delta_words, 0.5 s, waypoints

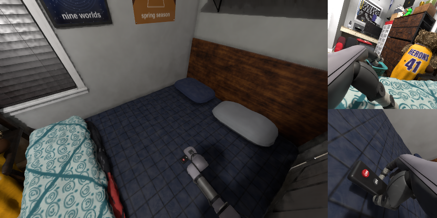R 197 884 371, 20 96 18, -48 -7 87, 24, tips 15 20 124, 23 72 125, 5 45 63, -12 43 56, -28 40 50. L -380 669 -163, -66 40 64, 75 32 57, 96, tips 15 12 123, 26 -105 124, 5 -106 125, -16 -106 122, -40 -102 103. Base. Head -30 44. Camera 1348, 0 69 72, 100 0 0

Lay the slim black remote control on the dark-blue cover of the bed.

R down 42 tipaway 0 close 16t508540485i497461482m500500500r500499501l500499501 L down 1 B500500500
